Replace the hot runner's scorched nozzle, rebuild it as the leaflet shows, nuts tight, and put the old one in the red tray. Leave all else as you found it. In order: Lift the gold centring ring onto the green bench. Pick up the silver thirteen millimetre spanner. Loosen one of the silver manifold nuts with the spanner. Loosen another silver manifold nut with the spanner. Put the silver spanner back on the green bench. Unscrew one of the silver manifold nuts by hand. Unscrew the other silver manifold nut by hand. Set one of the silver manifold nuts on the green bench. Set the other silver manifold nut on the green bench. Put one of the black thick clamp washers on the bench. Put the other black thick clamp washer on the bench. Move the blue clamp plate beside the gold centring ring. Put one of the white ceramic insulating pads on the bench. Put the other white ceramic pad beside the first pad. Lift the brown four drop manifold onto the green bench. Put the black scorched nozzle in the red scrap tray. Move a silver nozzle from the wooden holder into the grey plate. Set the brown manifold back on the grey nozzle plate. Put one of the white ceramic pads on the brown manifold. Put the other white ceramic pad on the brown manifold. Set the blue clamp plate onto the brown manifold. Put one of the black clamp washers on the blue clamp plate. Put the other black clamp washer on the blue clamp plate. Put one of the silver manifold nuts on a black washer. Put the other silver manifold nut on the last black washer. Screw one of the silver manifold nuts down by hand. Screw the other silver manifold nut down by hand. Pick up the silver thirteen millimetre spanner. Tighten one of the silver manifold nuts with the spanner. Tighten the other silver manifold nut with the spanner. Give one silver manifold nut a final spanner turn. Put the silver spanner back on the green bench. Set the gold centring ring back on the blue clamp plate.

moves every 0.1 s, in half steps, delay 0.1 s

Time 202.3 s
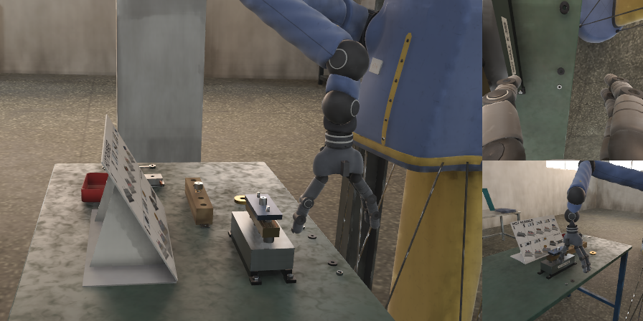C517 R564623560507600501598493520149t500413677i515584679m485585679e501493639

R461418505500500503500t500508499i500490499m500490499
R433420508t500507499i500489499m500489499e487440550
R416434511501500504500t500506500i500489500m500489500
R397452513499500506500t500506500i500488500m500488500
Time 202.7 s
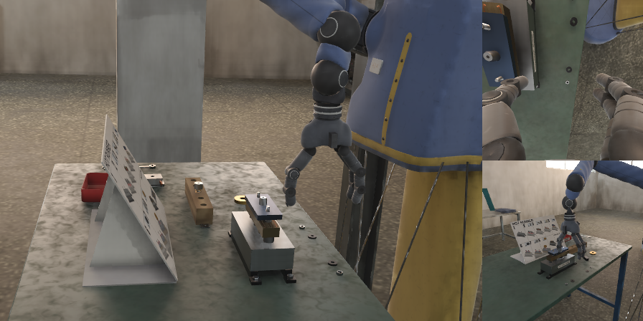C517 R553608561505600501598495520122t500425677i515570678m485570678e500482647

R395470514499500506500t500507500i500487500m500488500
R395488514499500506500t500508500i500488500m500488500
R403502511499500506500t500509500i500488500m500488500e481496534
R429512509t500509500i500488500m500488500e487502522
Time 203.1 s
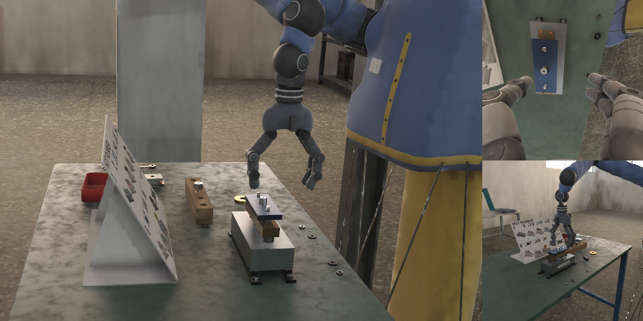C517 R530603564502600500598498520099t500434677i515555678m485555678e495476658

R461514505t500509500i500495500m500495500
R484510502500500503500t500510500i500495500m500495500
R497502500t500510500
Rt500510500
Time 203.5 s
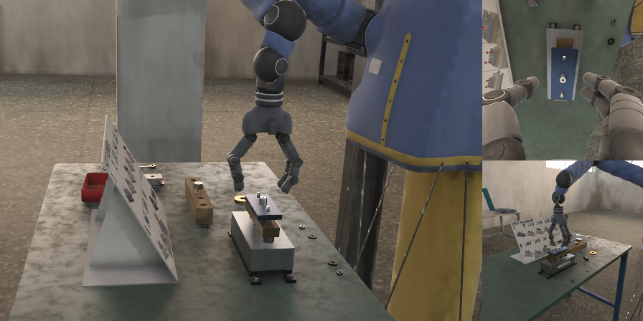C517 R522606565501600500598500520078t500446677i515546678m485547678e493477662

Rt500503500i500496500m500496500
Rt500510499i500490499m500489499
Rt500503500i500498500m500498500
Rt500501500i500503500m500503500
